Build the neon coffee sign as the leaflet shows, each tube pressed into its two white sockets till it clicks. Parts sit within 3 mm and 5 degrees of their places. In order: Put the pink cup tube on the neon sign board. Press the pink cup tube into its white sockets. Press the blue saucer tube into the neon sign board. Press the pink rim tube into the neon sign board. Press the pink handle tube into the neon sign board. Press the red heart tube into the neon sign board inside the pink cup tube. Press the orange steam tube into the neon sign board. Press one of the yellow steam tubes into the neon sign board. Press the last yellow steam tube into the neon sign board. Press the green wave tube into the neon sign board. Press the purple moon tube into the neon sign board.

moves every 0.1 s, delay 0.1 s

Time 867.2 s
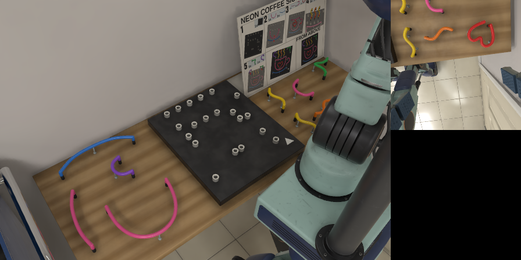C548 R630672465500600500572500569138e592556400

hold
B495500500
B482500500
B467500500
B461500500
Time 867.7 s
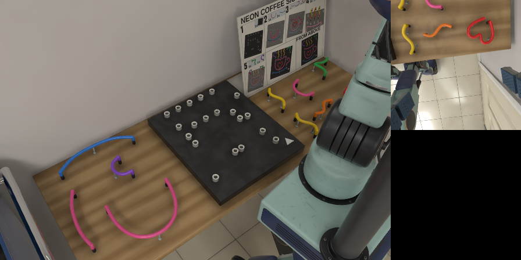C548 R633672462500600500572500569138e594556398

B466500500
B481500500
hold
hold
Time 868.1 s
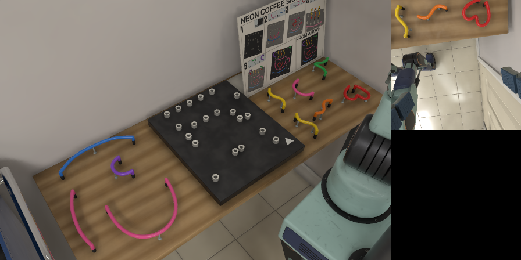C548 R642672453500600500572500569138e604556388

hold
hold
hold
hold
R491500503500499500500
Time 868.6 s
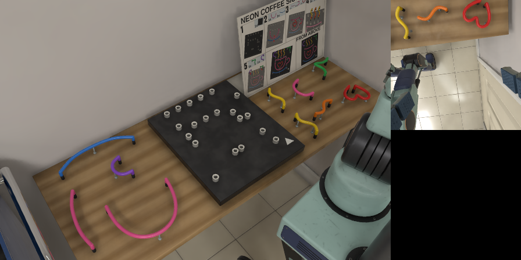C548 R641672454500600500572500569138e603556388

R480500505500498500500
R468501507500496500500
R460502507500495500500
R456502508500495500500
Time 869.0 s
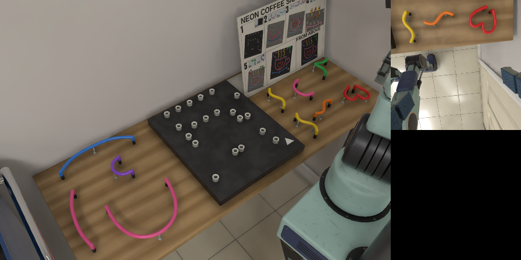C548 R633672455500600500570500572138e601556388

R454502507500495500500
R454503505500495500500
R452505502500495501500
R452505500500494501500
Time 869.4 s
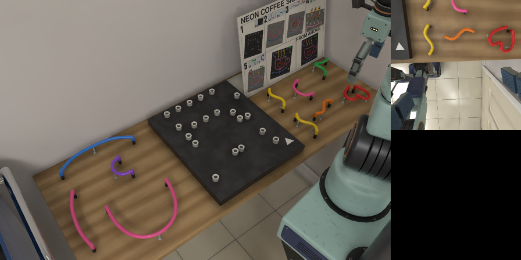C548 R613673458501600500564500577138e595554387

R452504497500494501500
R455505495500494501500
R455506493500493501500
R455507491500492500500
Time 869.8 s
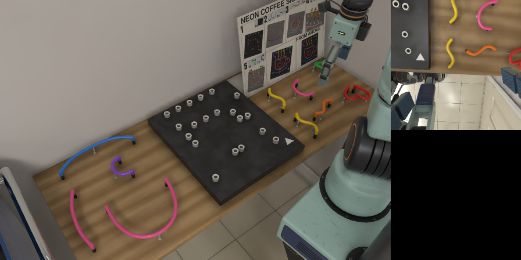C548 R593675457500600500557500582138e590554386

R455506491500492500500
R455507488500492501500
R457507486500492501500
R458507484500492501500
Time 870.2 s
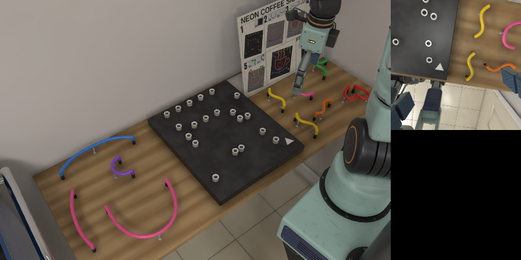C548 R573678453501600500547500588138e585553385

R460508484500493501500
R467507487500495501500
R477505492500496500500
R487503496
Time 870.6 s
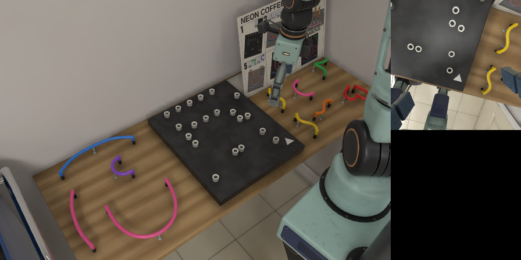C548 R557681447500600501538499593138e581553385

hold
R500500500499500501500
hold
hold
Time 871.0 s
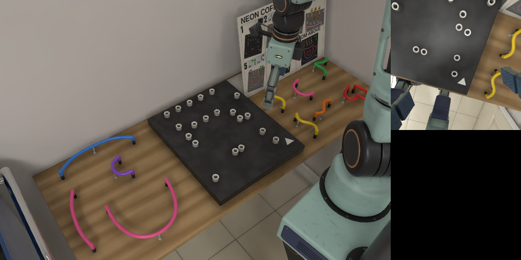C548 R553682445500600500536500593138e581553386

R494502495500498500500
R486506488500495500500
R476511481501491500500
R470515477501489500500
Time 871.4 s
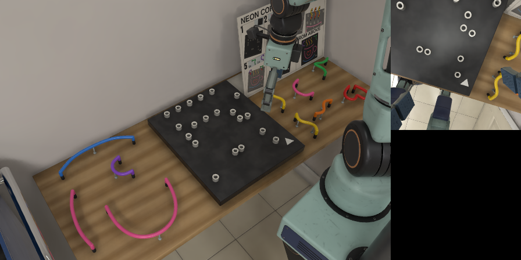C548 R550683443500600500533500595138e580553386

R468516476500489500500
R468515477499489500500e492504510
R467515476499488501500e491505511
R468514476500489501500e488505510
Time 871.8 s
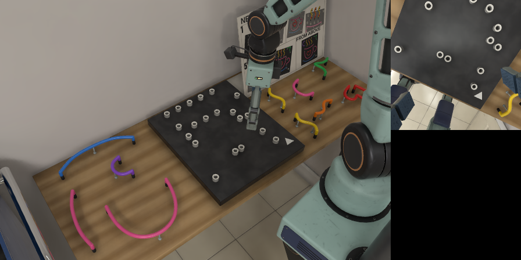C548 R537690433501600500516500599138e576555389

R474512480500491501500e487504508
R482509486500494501500e490503506
R491505493
R497501498500499500500
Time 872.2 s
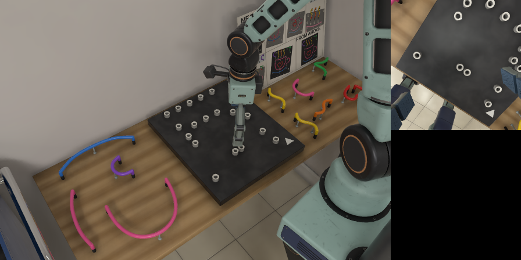C548 R526695424500600500503500600138e570556392

hold
hold
R494502493500498501496
R486504485500495500489
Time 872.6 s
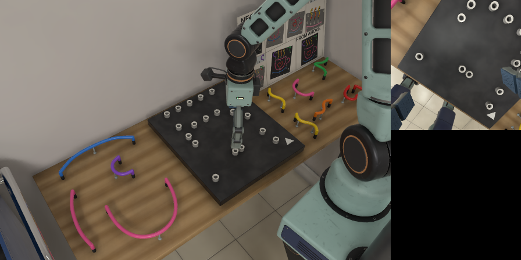C548 R525695424500600500502500600138e570557392

R479507477500492500500
R474509471499491500489
R474509467499490500500
R474509465500490500491
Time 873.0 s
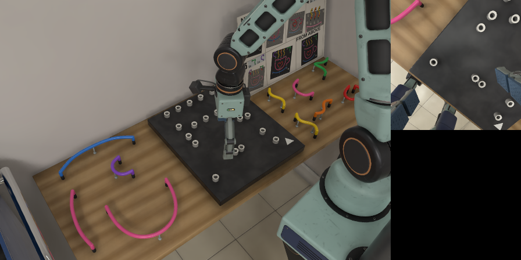C548 R517698415500600500491500600122e565558393

R474509465500490500500
R473509466500490501491
R472509467499490501500
R471508466499489500491
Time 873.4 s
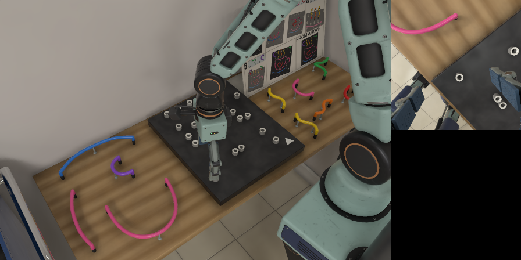C548 R505702400500600500476500597107e555560391

R471508467499489500500
R473508469500490501495
R478507475500492501500
R485505483500495501500
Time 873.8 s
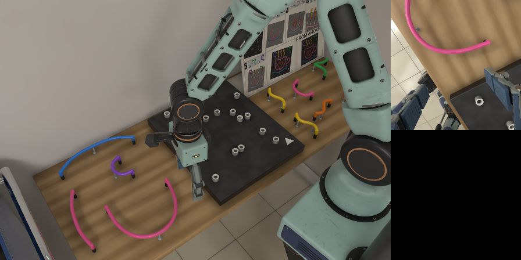C548 R493706385500600500461500592094e544565390

R492503492499497501500
hold
hold
hold
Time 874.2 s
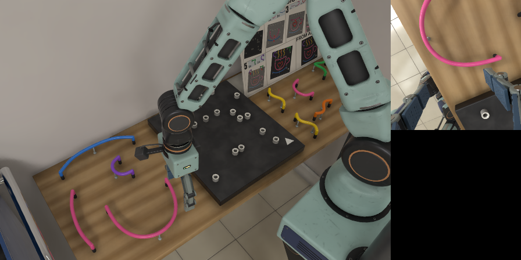C548 R488707381500600499456500590095e540566389

R497504493500500500490
R492509486500499500471
R487513478501498499500
R483514473501498500460
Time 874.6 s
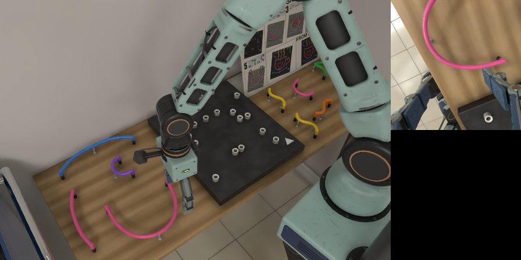C548 R487709378500600499455501590087e537568388

R479516472500497500471
R478516474500497500475
R482513479
R487508484500499501500
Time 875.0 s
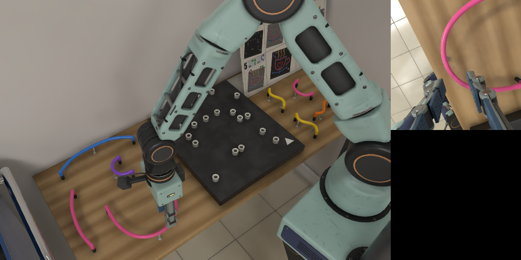C548 R479716366501600500452500588035e526574383

R494503492500499501500e495505499
hold
R500500500
hold
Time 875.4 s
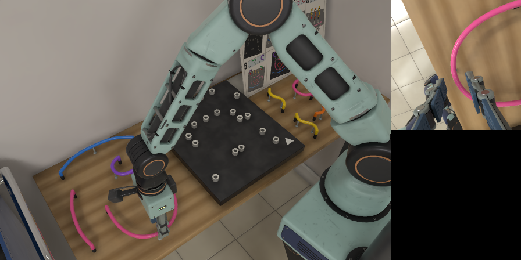C548 R475718362500600500451500587036e523577381

R500501500500500500497
R499504500500500500497
R498508499500500500496
R498513498
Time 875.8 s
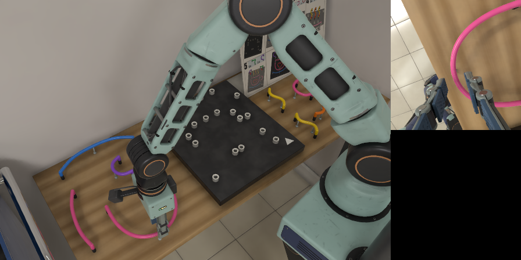C548 R475719362500600500451500587033e522578381

R499516498
R499514498
R499510499500499501500
R499505499
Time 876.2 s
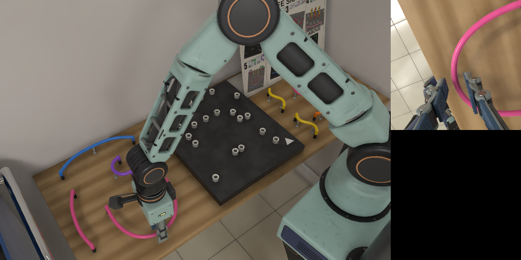C548 R474725361501600500451500587030e518581380

R500502499500500500497
hold
hold
hold
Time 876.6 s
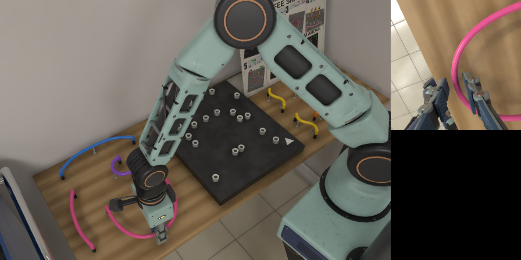C548 R474726361500600500450500587027e517582380

hold
R501500500500500500473
hold
hold
hold
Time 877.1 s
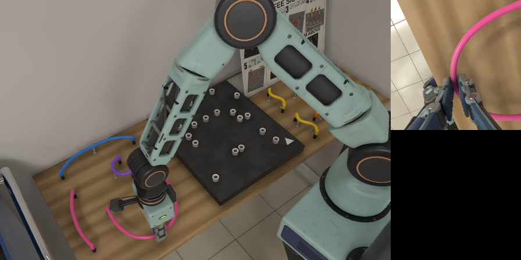C548 R474726361500600500450500587010e517582380

hold
hold
hold
hold
R499491500
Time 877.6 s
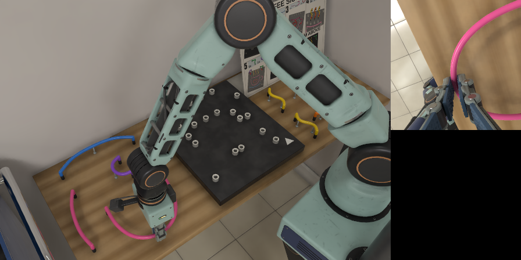C548 R474726361500600500450500587009e517582380

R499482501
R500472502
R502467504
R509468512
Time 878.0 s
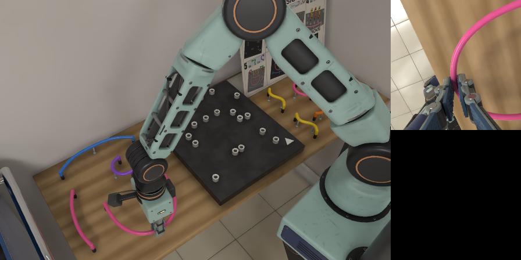C548 R474719361500600500450500587009e521578381

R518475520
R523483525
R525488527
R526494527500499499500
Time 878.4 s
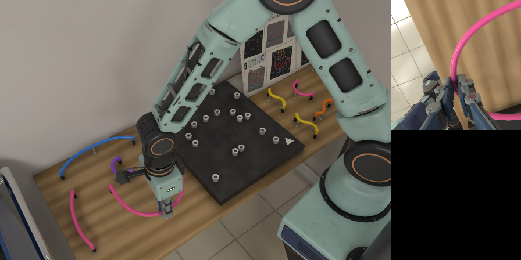C548 R481708369499600500450500587009e533569384

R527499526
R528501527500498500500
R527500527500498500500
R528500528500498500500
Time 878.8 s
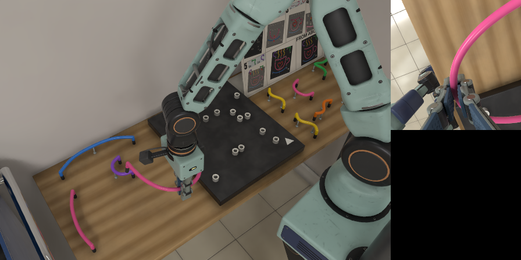C548 R492707380500600500449500586007e543565389

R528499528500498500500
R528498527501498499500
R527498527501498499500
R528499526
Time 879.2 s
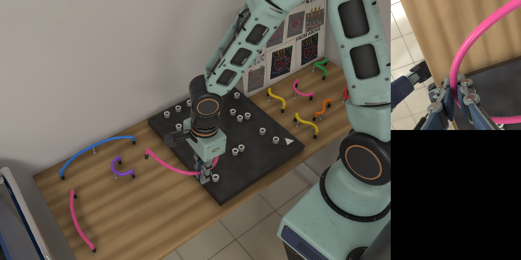C548 R504706392499600500446500584007e552562393

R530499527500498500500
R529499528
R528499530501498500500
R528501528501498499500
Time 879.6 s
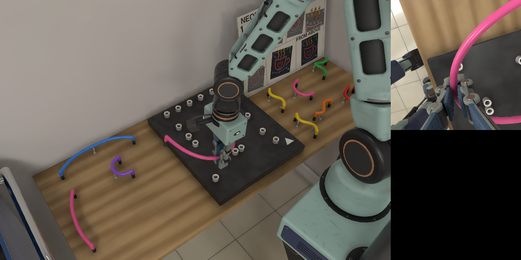C548 R517706404499600500444500583007e562560396

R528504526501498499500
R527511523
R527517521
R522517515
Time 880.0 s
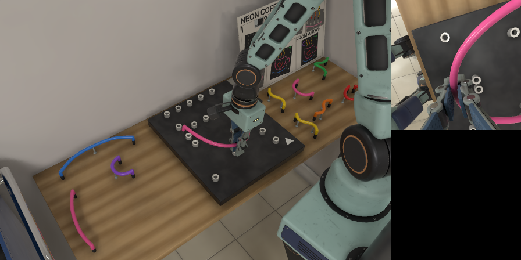C548 R529708416499600500442500581007e568561400

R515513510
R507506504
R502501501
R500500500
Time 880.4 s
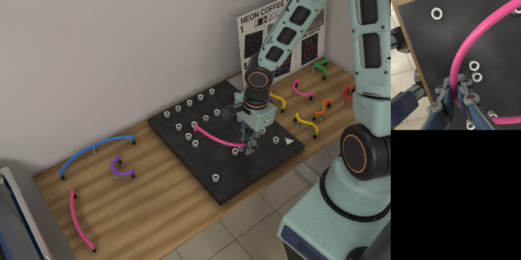C548 R536714421500600500442500581007e569564405

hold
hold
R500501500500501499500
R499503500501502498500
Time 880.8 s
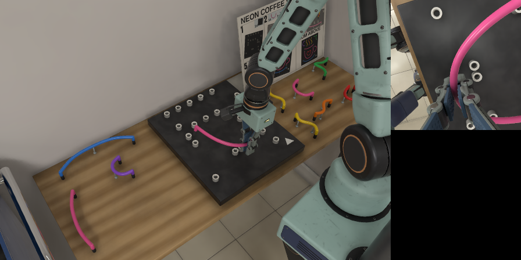C548 R536714421500600500442500581007e568564405

R499506499503503496500
R498508499504504495500e477504496
R498508499504504495500e476505496
R498507499504504494500
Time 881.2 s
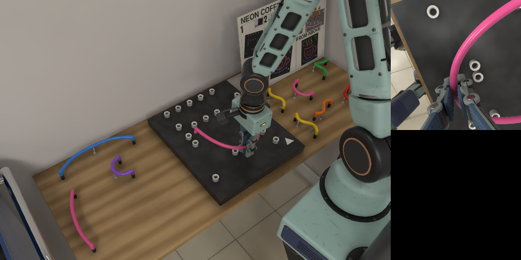C548 R535717420505600504445500584007e561565404

R498507498504505494500
R498507499504505495500
R499506499504503496500
R499504499503502497500
